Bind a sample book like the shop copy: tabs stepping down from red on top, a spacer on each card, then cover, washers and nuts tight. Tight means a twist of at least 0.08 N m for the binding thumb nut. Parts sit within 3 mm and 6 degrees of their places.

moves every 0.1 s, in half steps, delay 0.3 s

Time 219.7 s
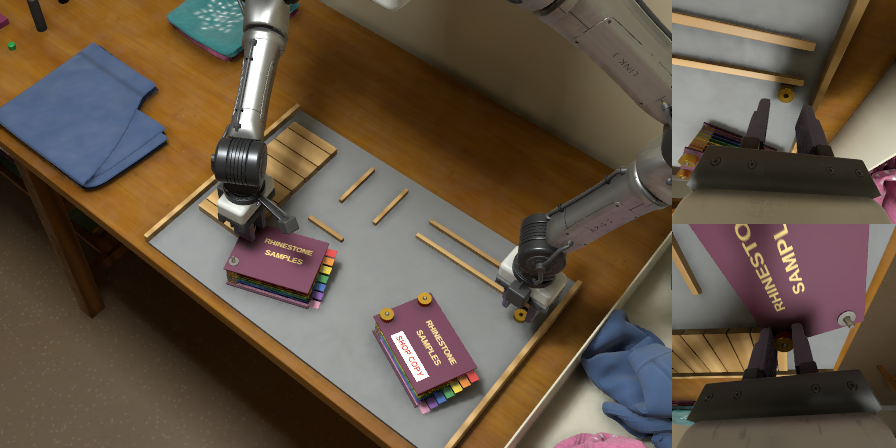C554 R463825480500600500440500420022e475745554 L578829444500600500577500436034e614709437

hold
hold
hold
hold
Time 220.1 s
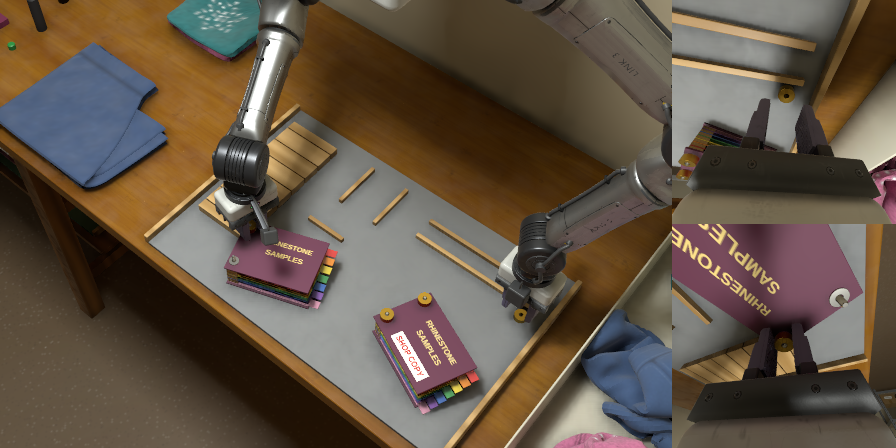C554 R463825480500600500420500440022e482744552 L578829444500600500577500436034e614709437

hold
R500500500500466500500
R500500500500428500500
R499500502500400500500e421516521
R500500500500388500500
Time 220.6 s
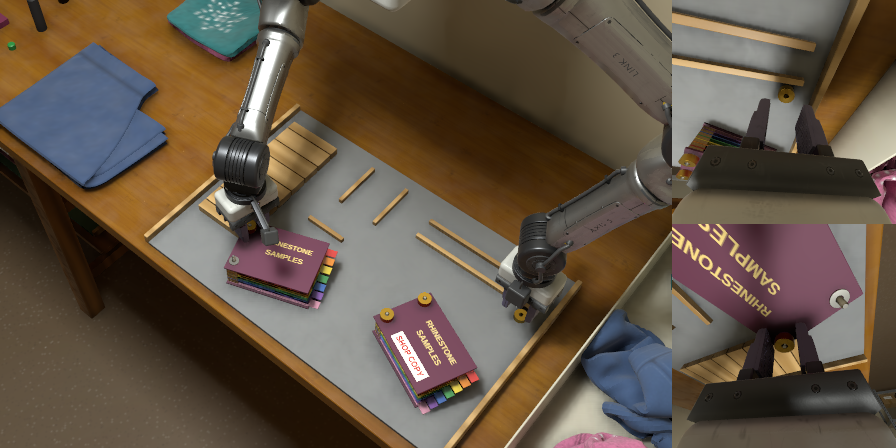C554 R463825480500600500420500440030e481744552 L578829444500600500577500436034e614709437

R498500499500382500500
R498500499500380500500e403508499
R500500500500380500500
R497500501501380498500
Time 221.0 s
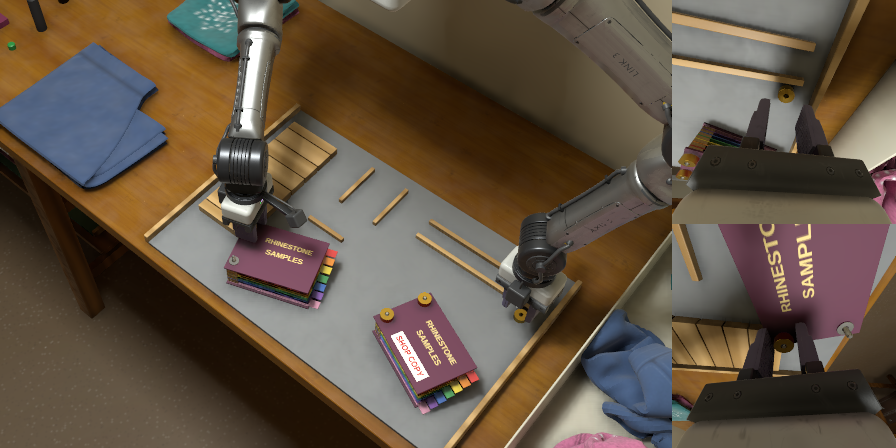C554 R463825480499600500473500404030e467747555 L578829444500600500577500436034e614709437

R500500500501378498500
R498498499501378498500e414494473
R501498498501380498500
R499498497500380500500
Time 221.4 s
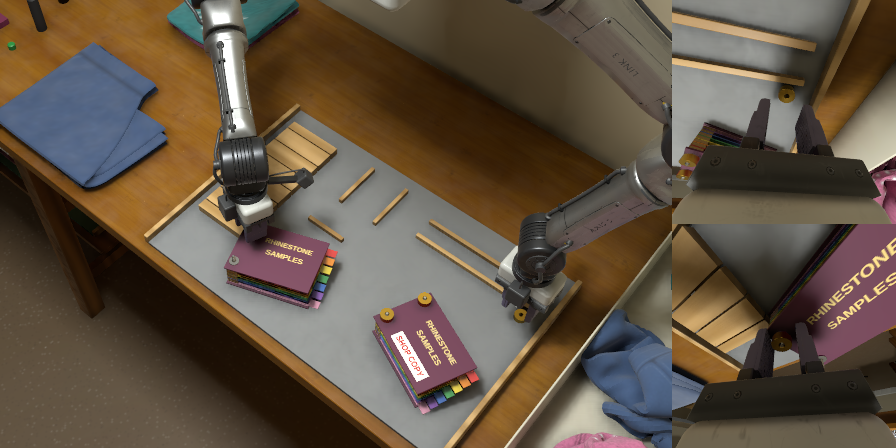C554 R463825480499600500558500418030e448748554 L578829444500600500577500436034e614709437

R501500498500380500500
R500500500501380498500e431482455
R500500500501380498500
R498498499500380500500
